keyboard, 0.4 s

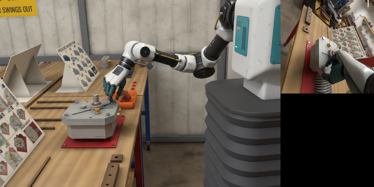R -129 422 1181, -22 96 18, -61 1 -79, 12, tips 15 28 125, 15 65 125, 6 43 74, -10 41 66, -22 39 60. Base. Camera 1442, -1 32 95, 100 4 0

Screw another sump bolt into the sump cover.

> q36
